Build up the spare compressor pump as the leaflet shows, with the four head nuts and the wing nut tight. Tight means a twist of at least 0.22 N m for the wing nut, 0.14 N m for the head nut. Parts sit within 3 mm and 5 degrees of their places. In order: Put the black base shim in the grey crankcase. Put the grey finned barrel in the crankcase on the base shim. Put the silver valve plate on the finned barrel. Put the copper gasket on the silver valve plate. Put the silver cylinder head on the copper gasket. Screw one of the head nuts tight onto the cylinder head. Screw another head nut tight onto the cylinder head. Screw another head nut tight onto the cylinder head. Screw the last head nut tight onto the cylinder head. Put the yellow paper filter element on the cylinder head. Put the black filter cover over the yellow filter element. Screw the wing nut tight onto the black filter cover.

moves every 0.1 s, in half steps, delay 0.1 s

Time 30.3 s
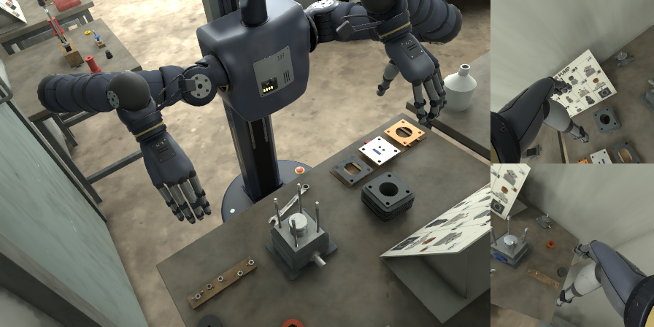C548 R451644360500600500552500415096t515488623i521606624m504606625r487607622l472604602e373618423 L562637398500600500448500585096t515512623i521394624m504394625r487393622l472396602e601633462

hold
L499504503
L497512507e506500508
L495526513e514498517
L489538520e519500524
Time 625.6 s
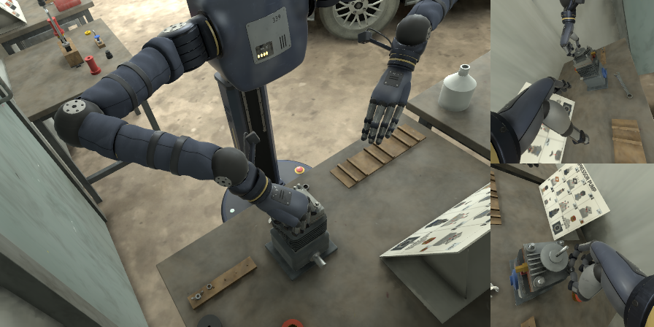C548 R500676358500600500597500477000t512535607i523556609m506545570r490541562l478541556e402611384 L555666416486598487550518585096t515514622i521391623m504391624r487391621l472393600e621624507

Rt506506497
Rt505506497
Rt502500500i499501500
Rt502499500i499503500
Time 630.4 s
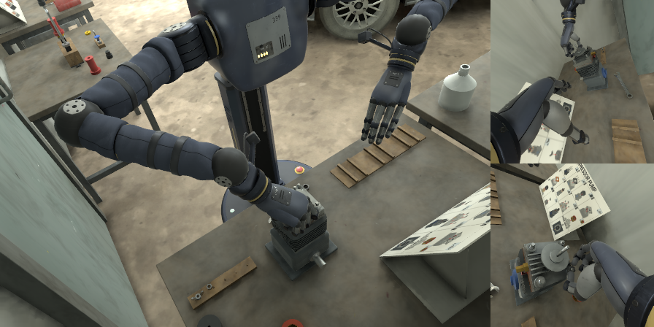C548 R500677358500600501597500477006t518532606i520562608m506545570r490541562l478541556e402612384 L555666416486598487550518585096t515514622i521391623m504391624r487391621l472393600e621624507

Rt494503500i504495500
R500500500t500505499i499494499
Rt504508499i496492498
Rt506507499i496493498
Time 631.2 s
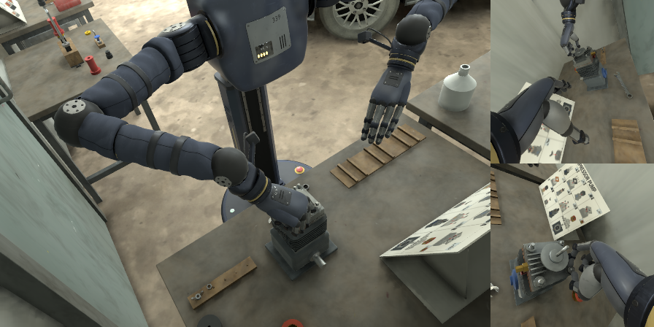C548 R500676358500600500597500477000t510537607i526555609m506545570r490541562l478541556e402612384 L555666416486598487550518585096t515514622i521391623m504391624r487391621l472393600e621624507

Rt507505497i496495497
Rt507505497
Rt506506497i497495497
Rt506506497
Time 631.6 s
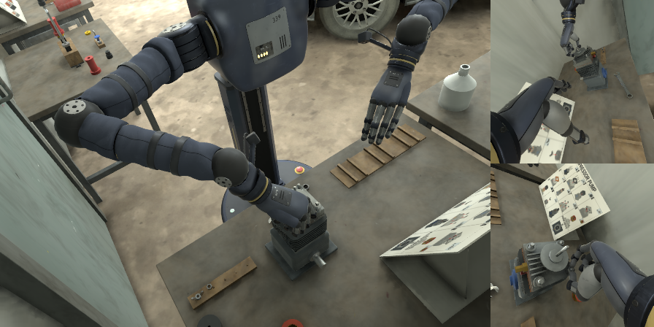C548 R500677357500600500597500477001t515535607i521557609m506545570r490541562l478541556e402612384 L555666416486598487550518585096t515514622i521391623m504391624r487391621l472393600e621624507

hold
Rt502499499i499504500
Rt502497500i499506500
Rt500497501
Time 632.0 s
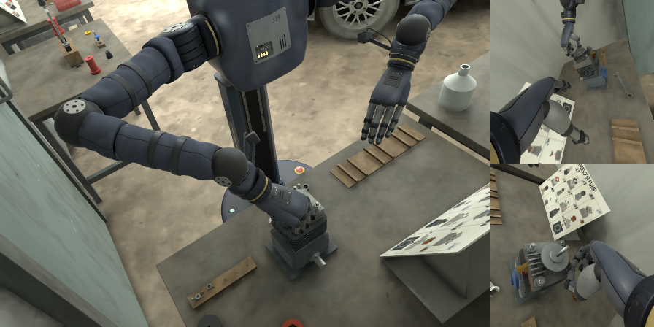C548 R500677358500600501597500477001t519535605i519557609m507545571r490541562l478541556e402612384 L555666416486598487550518585096t515514622i521391623m504391624r487391621l472393600e621624507

Rt496498500i504503500
Rt490500500i508499500
Rt489502500i510496500
Rt492503501i506495500
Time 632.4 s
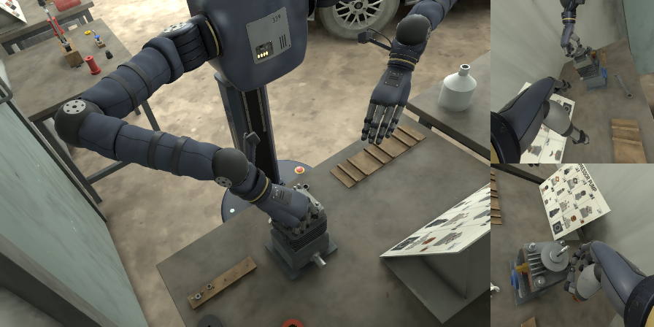C548 R500677358500600501597500477006t515532605i522562609m506545570r490541562l478541556e402612384 L555666416486598487550518585096t515514622i521391623m504391624r487391621l472393600e621624507

Rt498505500i501494499
Rt503507499i497493498
Rt505508498i495493497
Rt506505499
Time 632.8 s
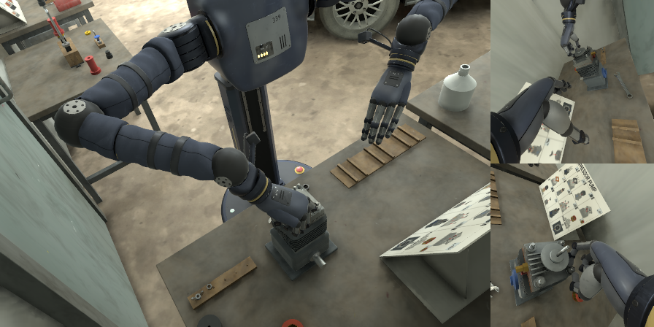C548 R500677358500600500597500477000t509537606i527555608m506545570r490541562l478541556e402612384 L555666416486598487550518585096t515514622i521391623m504391624r487391621l472393600e621624507

Rt506504498
Ri497495498
Rt506504497i497496497
Rt506504497i496496497
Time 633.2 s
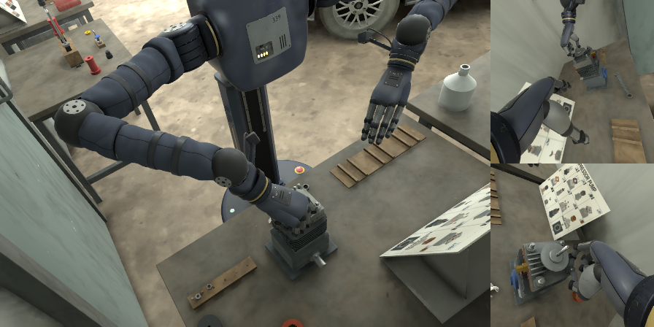C548 R500677358500600500597500477000t511536607i525555609m506545570r490541562l478541556e402612384 L555666416486598487550518585096t515514622i521391623m504391624r487391621l472393600e621624507

Rt507505497i496496497
Rt506505497i496495497
Rt506506497
hold
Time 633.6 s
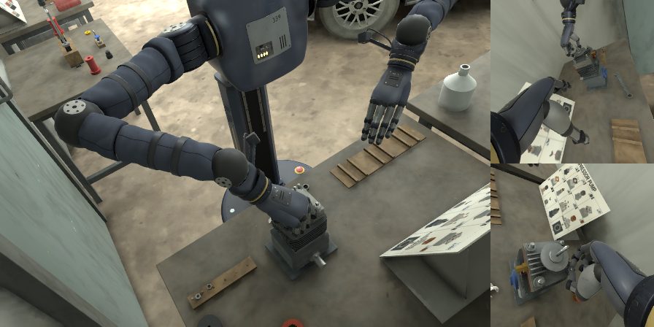C548 R500677357500600501597500477001t516534607i520557609m506545570r490541562l478541556e402612384 L555666416486598487550518585096t515514622i521391623m504391624r487391621l472393600e621624507

Rt502500500i500501500
Rt502498499i500504500
Rt501498499i499505500
Rt498499499i502503499
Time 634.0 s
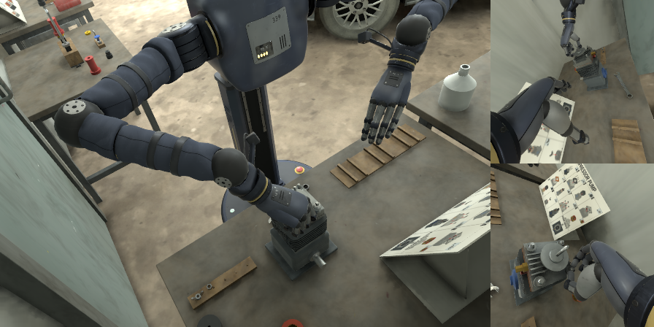C548 R500677358500600501597500477003t519533606i518559609m506545570r490541562l478541556e402612384 L555666416486598487550518585096t515514622i521391623m504391624r487391621l472393600e621624507

Rt492500500i506500500
Rt489501500i510497500
Rt490502500i508496500
Rt495503500i503495499
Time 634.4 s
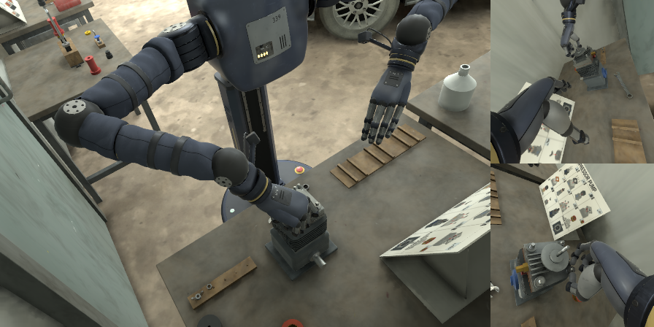C548 R500677358500600501597500477005t513533606i525561609m506545570r490541562l478541556e402612384 L555666416486598487550518585096t515514622i521391623m504391624r487391621l472393600e621624507

R500500500t501506500i498494499
Rt505508499i495492498
Rt506506499
hold
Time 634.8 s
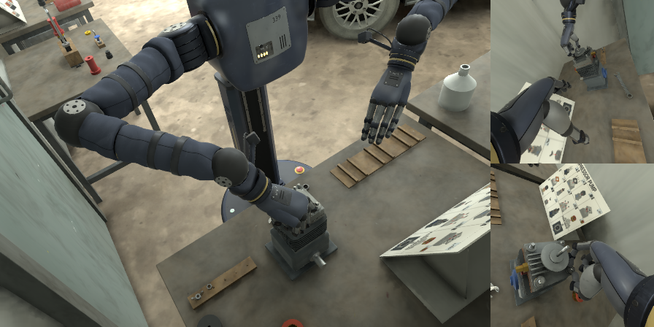C548 R500677358500600500597500477000t509537606i526555608m506545570r490541562l478541556e402612384 L555666416486598487550518585096t515514622i521391623m504391624r487391621l472393600e621624507

Rt506504498
Rt506504497i496496497
Rt507504497
Rt507505497i495496497
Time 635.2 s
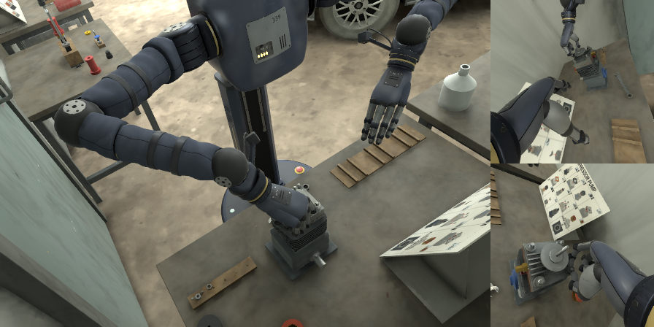C548 R500677358500600500597500477000t511536607i525555609m506545570r490541562l478541556e402612384 L555666416486598487550518585096t515514622i521391623m504391624r487391621l472393600e621624507

Rt507505497
Rt506506497
Rt505506497
Rt503500500i499500500
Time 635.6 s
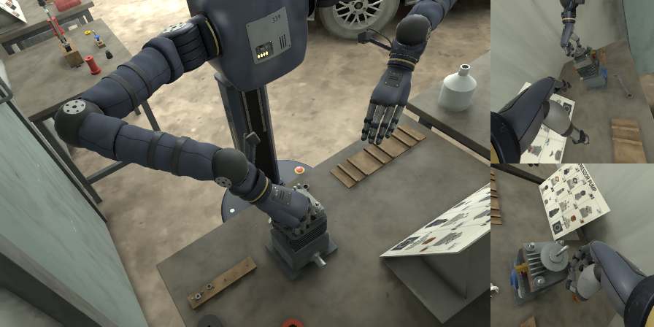C548 R500677357500600500597500477001t517535606i520557609m506545570r490541562l478541556e402612384 L555666416486598487550518585096t515514622i521391623m504391624r487391621l472393600e621624507

Rt503499500i499503500
Rt502497500i498506500
Rt499498500i500505500
Rt494499500i504502500
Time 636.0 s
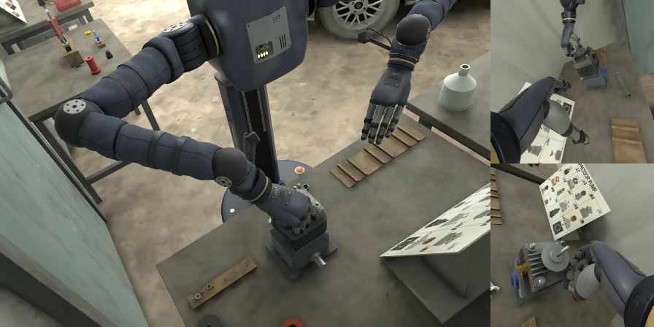C548 R500677358500600501597500477003t520534605i518560609m506545570r490541562l478541556e402612384 L555666416486598487550518585096t515514622i521391623m504391624r487391621l472393600e621624507

Rt490500501i509498500
Rt489502500i509496499
R500500500t493503500i505496499
Rt499505499i500494499
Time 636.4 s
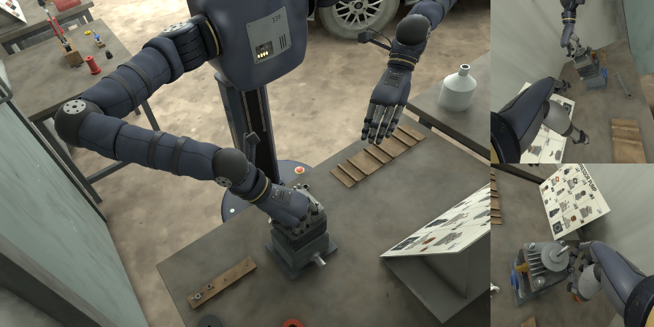C548 R500677358500600500597500477004t510533606i527560609m506545570r490541562l478541556e402612384 L555666416486598487550518585096t515514622i521391623m504391624r487391621l472393600e621624507

Rt504507499i497493499
Rt506507498i496492498
Rt506505499i496495498
Rt506504498
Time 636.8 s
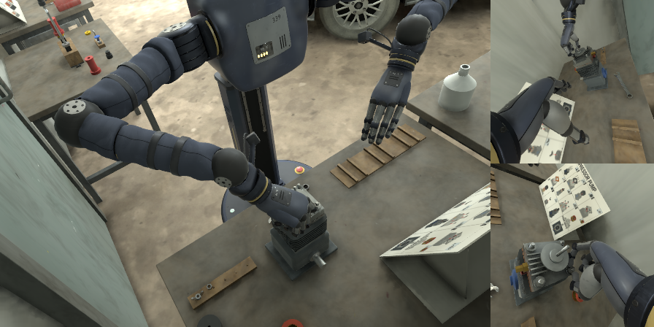C548 R500677358500600500597500477000t509537606i527555609m506545570r490541562l478541556e402612384 L555666416486598487550518585096t515514622i521391623m504391624r487391621l472393600e621624507

Rt507504498i496495497
Ri496495496
Rt507505497i496496497
Rt507505497i496495497
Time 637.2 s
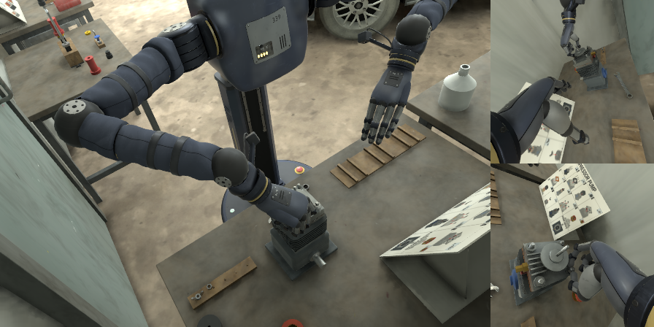C548 R500677358500600500597500477000t512535607i524556609m506545570r490541562l478541556e402612384 L555666416486598487550518585096t515514622i521391623m504391624r487391621l472393600e621624507

Rt507506497i497495497
hold
Rt504506497
Rt503499499i499502499
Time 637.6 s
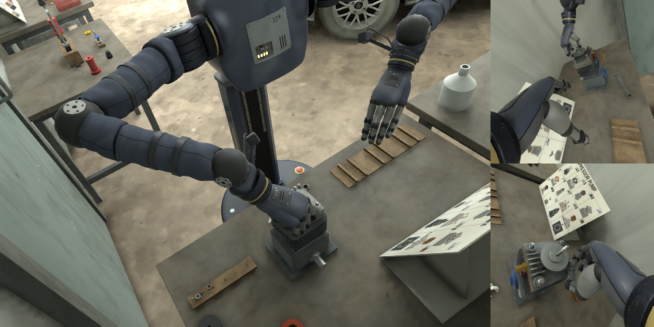C548 R500677357500600501597500477001t518534607i519557609m506545570r490541562l478541556e402612384 L555666416486598487550518585096t515514622i521391623m504391624r487391621l472393600e621624507

Rt502498499i498505500
hold
Rt497499500i503502500
Rt492500500i508499499
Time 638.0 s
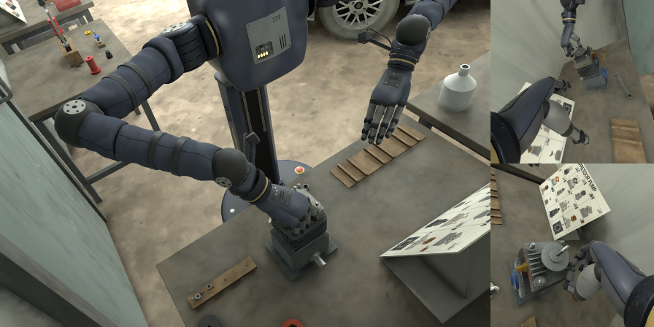C548 R500677358500600501597500477005t520533605i518561609m506545570r490541562l478541556e402612384 L555666416486598487550518585096t515514622i521391623m504391624r487391621l472393600e621624507

Rt489501500i510497499
Rt491503500i507496500
Rt496504500i502495500
Rt502506499i497493499
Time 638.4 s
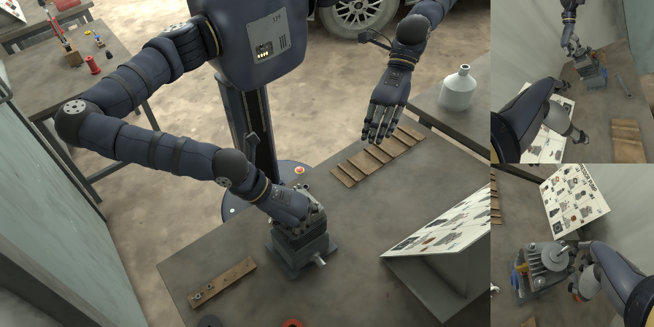C548 R500677358500600501597500477003t509534606i528559608m506545570r490541562l478541556e402612384 L555666416486598487550518585096t515514622i521391623m504391624r487391621l472393600e621624507

Rt505507499i495492498
Rt506505499
hold
Rt506504498i497496497
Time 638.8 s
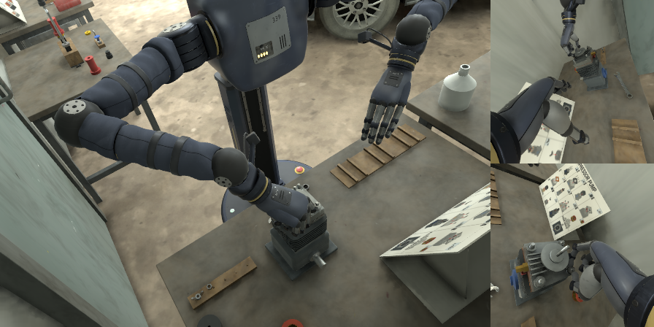C548 R500677358500600500597500477000t509537606i526555609m506545570r490541562l478541556e402612384 L555666416486598487550518585096t515514622i521391623m504391624r487391621l472393600e621624507

Rt506504497i496496496
Rt507505497i496496496
Rt507505497i496496497
Rt507505497i496495497
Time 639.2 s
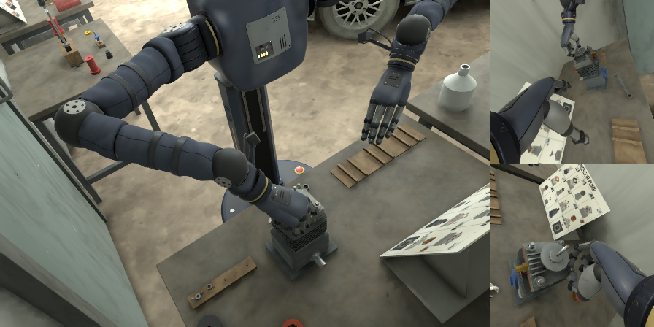C548 R500677357500600500597500477000t513535606i524556609m506545570r490541562l478541556e402612384 L555666416486598487550518585096t515514622i521391623m504391624r487391621l472393600e621624507

Rt506506497
Rt505506497
Rt503500500i499501500
Rt502498500i498504500
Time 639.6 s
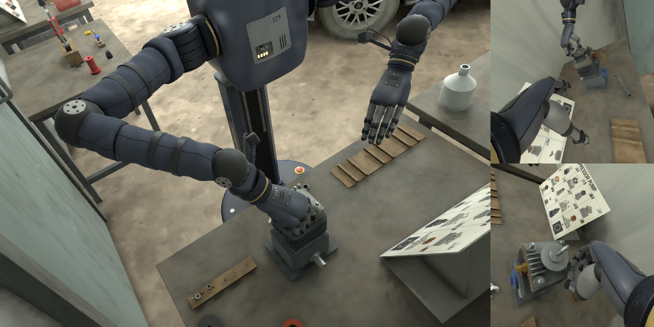C548 R500677358500600501597500477001t518535606i519557608m507545570r490541563l478541556e402612384 L555666416486598487550518585096t515514622i521391623m504391624r487391621l472393600e621624507

Rt501497500i498506500
Rt498498500i501504500
Rt494499500i506501500
Rt489501501i509498500
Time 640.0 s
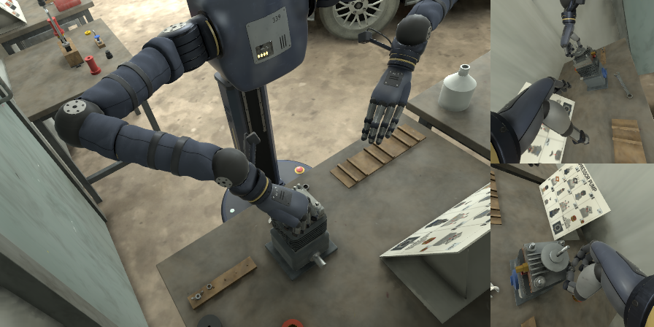C548 R500677358500600501597500477005t520533605i518562609m506545570r490541562l478541556e402612384 L555666416486598487550518585096t515514622i521391623m504391624r487391621l472393600e621624507

Rt489502501i508496500
Rt494503500i504495500
Rt501505499i500494499
Rt505507498i497492498
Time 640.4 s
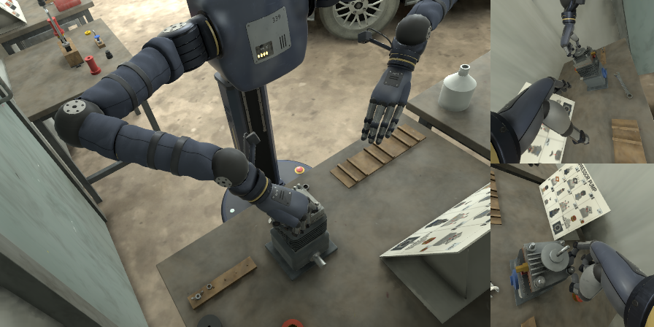C548 R500677358500600500597500477002t508534606i528558609m506545570r490541562l478541556e402612384 L555666416486598487550518585096t515514622i521391623m504391624r487391621l472393600e621624507

Rt505507498i495493497
Rt505505498
Rt506505498i496495497
R500502500t506504498
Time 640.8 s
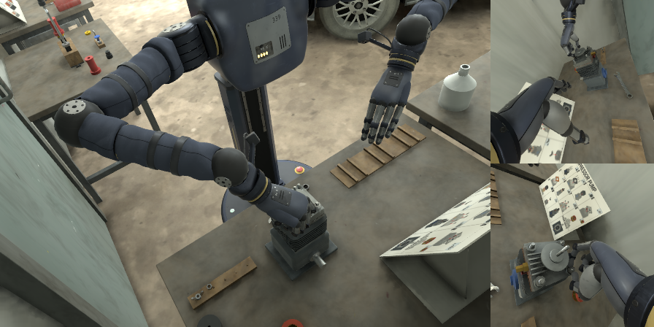C548 R500677358500600500597500477000t510536606i526555609m506545570r490541562l478541556e402612384 L555666416486598487550518585096t515514622i521391623m504391624r487391621l472393600e621624507

Rt506505497i496496497
Rt507505497
Rt507505497i496495497
Rt507506497i497495497
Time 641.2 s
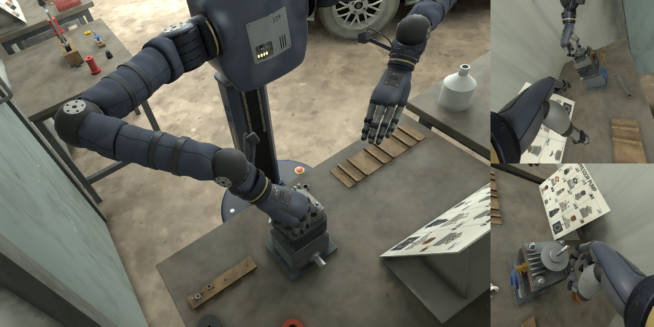C548 R500677358500600500597500477001t513535607i522557609m506545570r490541562l478541556e402612384 L555666416486598487550518585096t515514622i521391623m504391624r487391621l472393600e621624507

hold
hold
Rt502499500i499502500
Rt502498499i499505499
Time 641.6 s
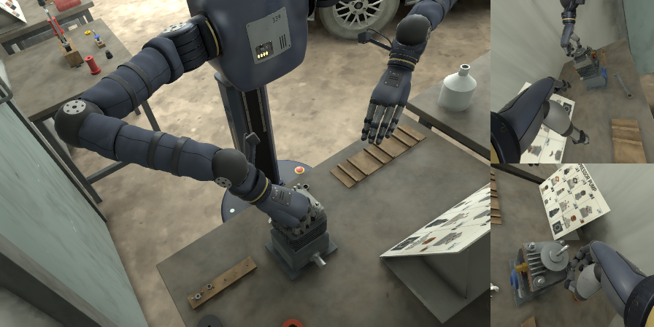C548 R500677357500600501597500477001t518534606i519557609m506545570r490541562l478541556e402612384 L555666416486598487550518585096t515514622i521391623m504391624r487391621l472393600e621624507

Rt501498499
Rt496499500i504502500
Rt491500500i508499500
Rt488502500i510496500
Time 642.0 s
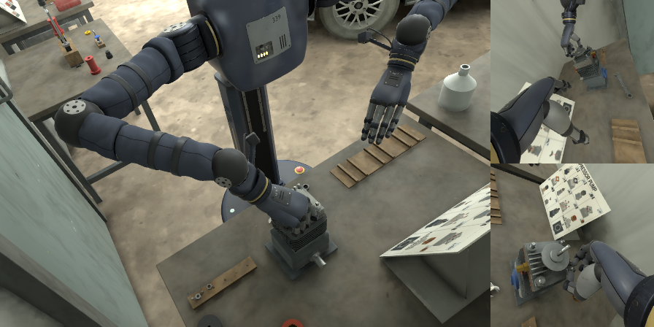C548 R500677358500600501597500477006t519532606i519562608m506545570r490541562l478541556e402612384 L555666416486598487550518585096t515514622i521391623m504391624r487391621l472393600e621624507

Rt492503500i506496500
Rt498504500i501495500
Rt503506499i497493498
Rt505507498i495492497
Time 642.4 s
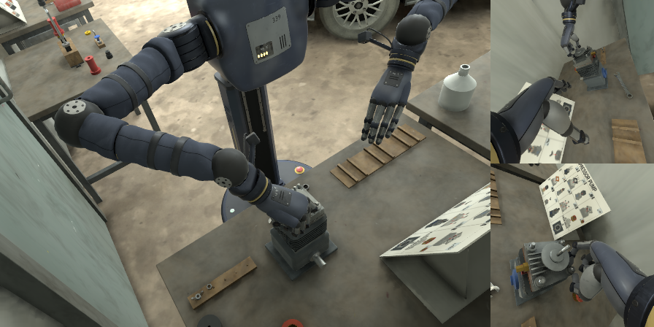C548 R500677358500600501597500477001t508535606i528557608m506545570r490541562l478541556e402612384 L555666416486598487550518585096t515514622i521391623m504391624r487391621l472393600e621624507

Rt505505499i496494498
Rt506504499
Rt506504498i497496497
Rt506504497i496496497
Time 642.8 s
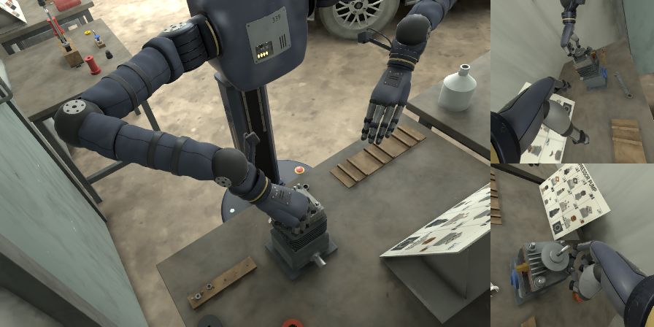C548 R500677358500600500597500477000t510537607i526555609m506545570r490541562l478541556e402612384 L555666416486598487550518585096t515514622i521391623m504391624r487391621l472393600e621624507

Rt506504497i496496497
Rt506505497i496495497
Rt506505497i497495497
Rt506506497
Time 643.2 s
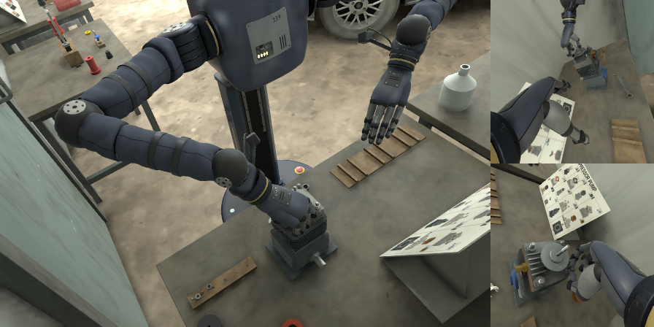C548 R500677358500600500597500477001t515535607i521557609m506545570r490541562l478541556e402612384 L555666416486598487550518585096t515514622i521391623m504391624r487391621l472393600e621624507

hold
Rt502500500i499501500
Rt502498500i499504500
Ri499504499
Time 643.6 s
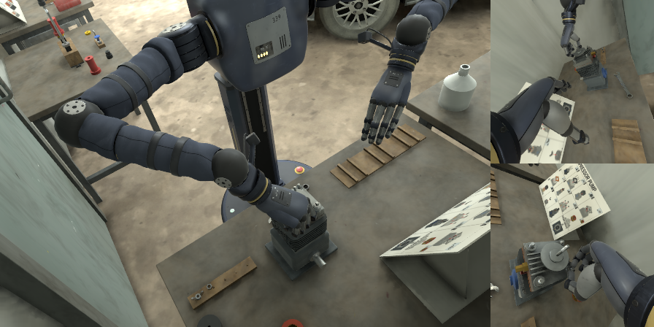C548 R500677357500600501597500477002t519534606i519558609m506545570r490541562l478541556e402612384 L555666416486598487550518585096t515514622i521391623m504391624r487391621l472393600e621624507

Rt498498499i502503499
Rt492499500i506501500
Rt489501500i510498500
Rt490502500i508496500
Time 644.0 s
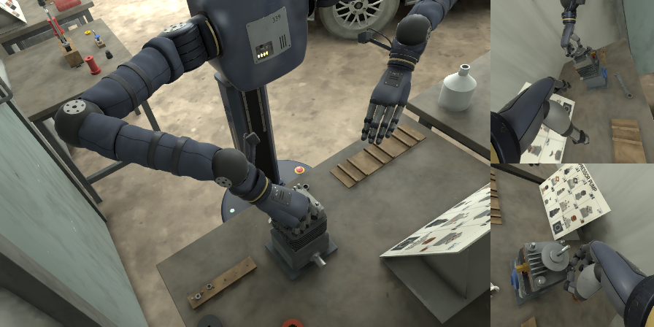C548 R500677358500600501597500477006t517532606i521562608m506545570r490541562l478541556e402612384 L555666416486598487550518585096t515514622i521391623m504391624r487391621l472393600e621624507

Rt495504500i503495500
Rt501506499i498493499
Rt505508498i496492498
Rt506505499i496494498
